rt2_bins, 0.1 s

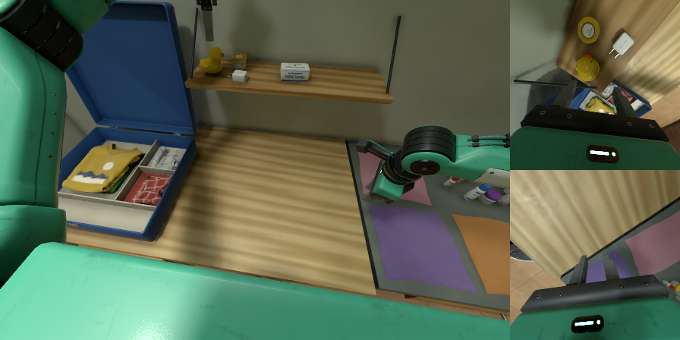R 455 -265 191, 18 0 -98, 91 -38 16, 30. L 743 237 480, 17 14 -97, -92 -34 -21, 70. Base. Head 9 52. Camera 131 11 647, 61 9 -79, 15 -99 0

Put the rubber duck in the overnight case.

0 128 128 128 128 128 128 186 135 127 125 127 132 129 92 128 128 128 128 128
